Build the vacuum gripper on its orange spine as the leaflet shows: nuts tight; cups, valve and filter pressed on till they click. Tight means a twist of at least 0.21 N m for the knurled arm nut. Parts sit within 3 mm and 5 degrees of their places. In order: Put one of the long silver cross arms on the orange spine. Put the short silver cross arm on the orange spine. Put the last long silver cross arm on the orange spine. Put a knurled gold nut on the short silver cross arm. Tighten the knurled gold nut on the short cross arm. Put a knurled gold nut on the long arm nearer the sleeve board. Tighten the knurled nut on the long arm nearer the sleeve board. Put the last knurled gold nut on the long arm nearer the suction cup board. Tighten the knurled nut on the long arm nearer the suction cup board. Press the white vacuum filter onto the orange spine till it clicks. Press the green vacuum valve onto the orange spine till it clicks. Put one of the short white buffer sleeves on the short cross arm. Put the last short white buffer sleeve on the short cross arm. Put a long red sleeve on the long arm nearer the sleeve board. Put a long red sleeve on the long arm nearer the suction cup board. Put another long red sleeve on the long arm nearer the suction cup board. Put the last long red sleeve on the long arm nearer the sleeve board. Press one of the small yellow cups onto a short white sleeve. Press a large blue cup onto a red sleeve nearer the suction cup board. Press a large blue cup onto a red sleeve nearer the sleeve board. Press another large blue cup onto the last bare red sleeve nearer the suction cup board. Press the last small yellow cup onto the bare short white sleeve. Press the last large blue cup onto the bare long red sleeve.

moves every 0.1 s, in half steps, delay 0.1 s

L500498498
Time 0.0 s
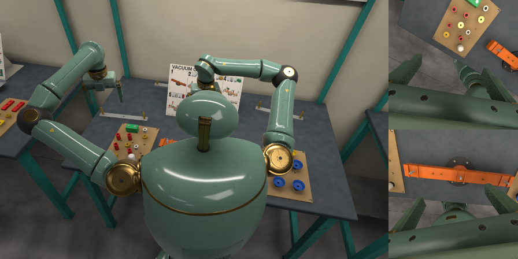C546 R516680450500600500599500516110e587628440 L416664444500600501599500515110e386631381

R500492498 L500492498e503484495
R501476496e500474492 L500478498e507464489
R501462496e499456487 L501460496502500500500e509448488
R501456496e500450485 L501454496e509444490
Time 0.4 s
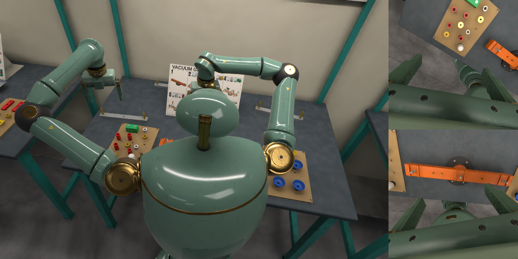C546 R516676450500600500599500516110e587626439 L416661444500600500599500515110e387627380

R500458498e499454489 L500458498e508448494
R500472502e498468493 L500472502e507462498
Re499484496 Le504480499
hold
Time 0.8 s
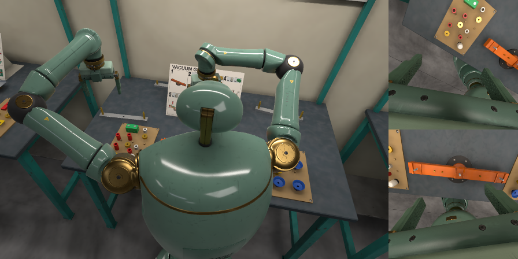C546 R516669450500600500599500516110e587616437 L416653443500600501599500515110e388616379

L500500500500500500500
hold
hold
hold
B499496502
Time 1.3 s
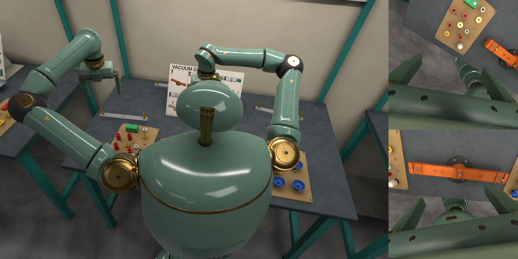C546 R516669450500600500599500516110e587616437 L416654444500600501599500515110e388616379

B497489505
B496481509
B494474513
B492467516
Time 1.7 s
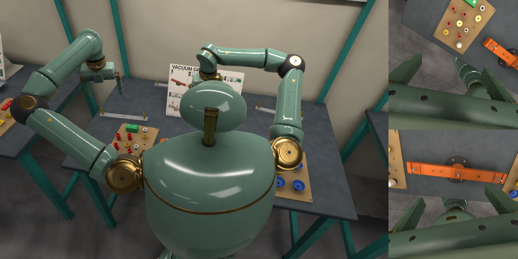C546 R518669450501600500599499517110e590615438 L419654442500600501599500517110e393616376

B491462519
B490457521
B489452523
B489448525
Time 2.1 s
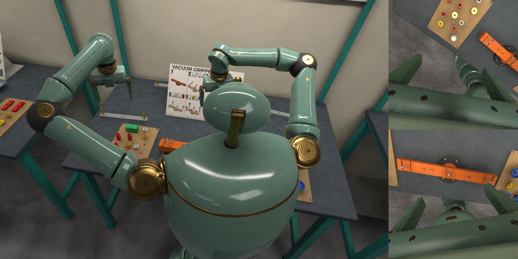C546 R529669449501600500597500522110e601615440 L431654435500600501598500522110e408616369

B488447526
B488447526
B489448525
B489451523
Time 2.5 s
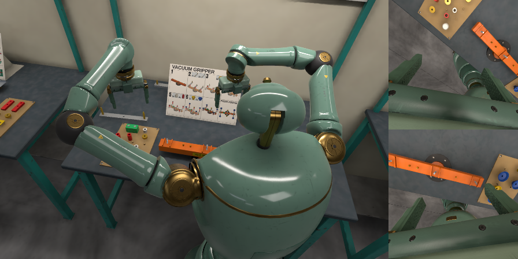C546 R545669448500600500595500530110e617615446 L448654427500600501596500529110e430616359

B489455522
B490458520
B492464517
B493470515
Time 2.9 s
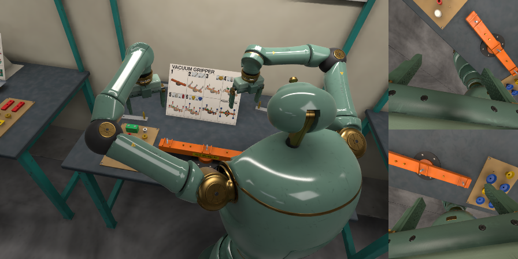C546 R559669449500600500593500536110e631615451 L463654422499600501593500536110e450616352

B495477511
B496484507
B498492504
hold
